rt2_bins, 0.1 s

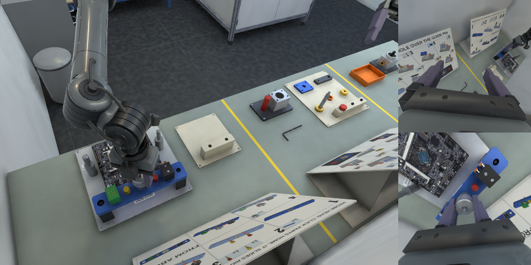R 310 -483 973, 0 0 -100, 77 63 0, 37. L 495 108 1239, 32 -68 -66, -84 -53 14, 94. Base. Camera 618 -595 1563, -45 43 -79, 62 78 7

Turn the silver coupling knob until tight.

0 128 128 128 128 128 114 170 128 128 128 128 128 128 0 128 128 128
